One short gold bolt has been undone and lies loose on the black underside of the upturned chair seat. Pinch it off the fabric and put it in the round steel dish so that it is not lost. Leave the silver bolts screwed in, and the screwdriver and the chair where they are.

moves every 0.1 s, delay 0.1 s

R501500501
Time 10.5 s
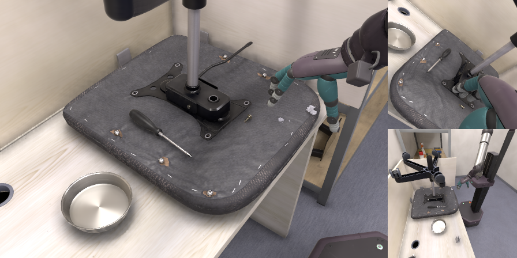C544 R544616381500600500421500561096t515488623i521606624m504606625r487607622l472604602e624498385

Rm500498500
Ri498500500m500481499r500489501l500498501
Ri496500500m500456485r500458494l502476507
R501499500i495500500m502444462r502436467l506446496
Rm502457456r503448447l507438468
Ri498500500m502481468r502476454l504461454
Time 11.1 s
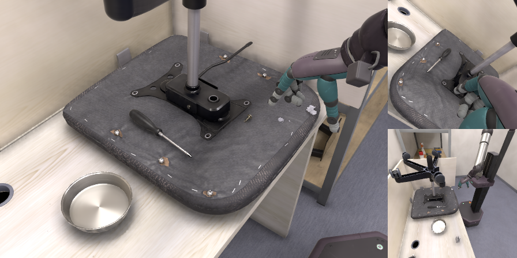C544 R544616381500600500421500561073t515488623i516605624m505548592r489543592l477551599e624498385

Rr501496475l502487462
Rm500499494r500500493l500501484
Rt500501500i499499500m500500495r500500497l501500495
R500502506500501500500t500511501i499489501l501500498
R498506514500502500500t500512501r500500499
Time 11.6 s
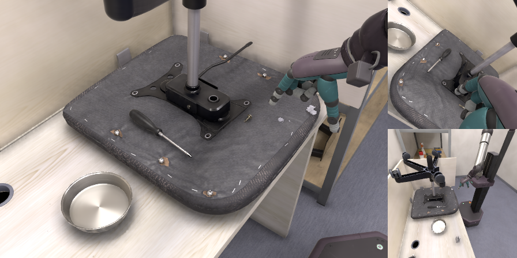C544 R544616381500600500421500561067t515491624i515602625m506544575r490540567l479539561e623498385

R495511526500503501500t500514499i500485496l500500499
R492516536500505501500t500512494i500487489
R490521544500506501500t500513486i501486483
R489525549501507501500t500511485i501489487
R488528551501507501500t501511488i502490493
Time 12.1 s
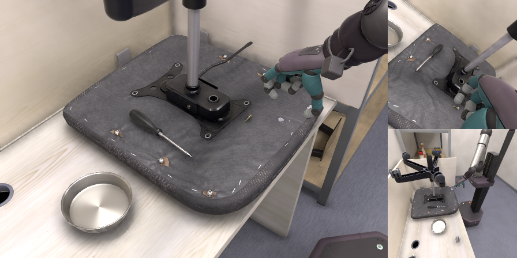C544 R540624396500600500425499566033t516513612i516578609m506544574r490540566l479539560e613500384

R488529551501508501500t501512494i501490498
R489531550501508501500i501488500
R489533549501508501500t501511499i500495500
R490536548501508501500i501495500
R490538546501508501500
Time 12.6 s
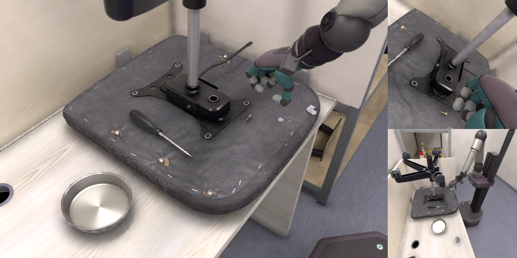C544 R534638417499600502433498575012t517528606i517566608m506544574r490540566l479539560e591506388

R491539541501507502500t500495499i501495498r500500499l500500499
R492539535501507502500t500501498i501490496m500500497r500500497l501500498
R494536527t501500500i500499500m501500500r500501500l501500500
R496532521500503501500t501507498i501495498m500500499r500501499l500500499
R498525514t500501501i499505502m500500502r500500502l500500501
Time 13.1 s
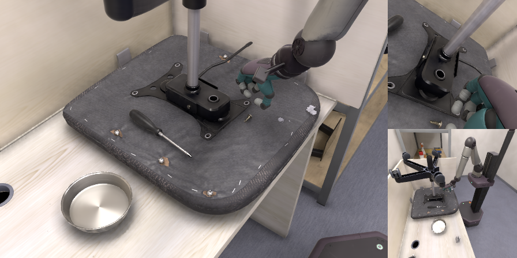C544 R530654432498600503440497580007t518530606i518560606m507543573r490540565l479539559e573519400

R499518509r500500501
R499510505
R501505503
hold
hold
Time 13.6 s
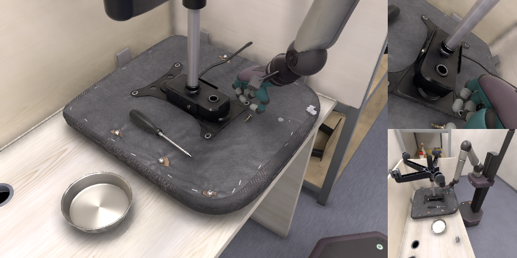C544 R530659435498600502441497580008t517530606i518564608m506543574r490540566l479539560e570523404

R501499500
hold
R501501500
R502507500
R503514499
R503520499501499500500
R503522498
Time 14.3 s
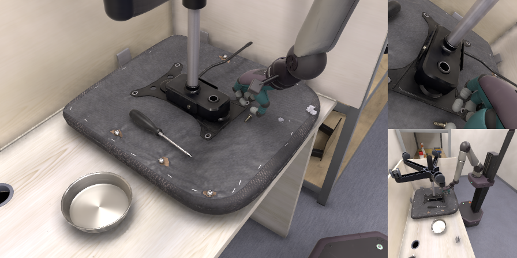C544 R530663434498600503440497580008t517530606i518564608m506543574r490540566l479539560e567526406

R502520499
R502516500
R501512500
R501507500
R501503500
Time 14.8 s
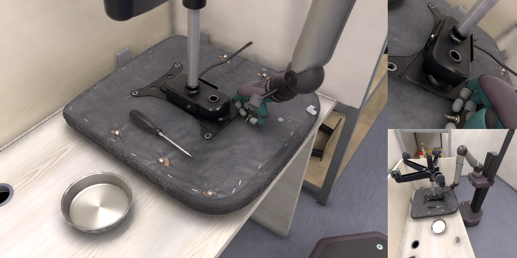C544 R530670434498600503440496580008t517530606i518564608m506543574r490540566l479539560e562533409

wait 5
R502499500
hold
hold
hold
hold
R502500500
hold
R501501500
hold
hold
Rt500505500i500495500
hold
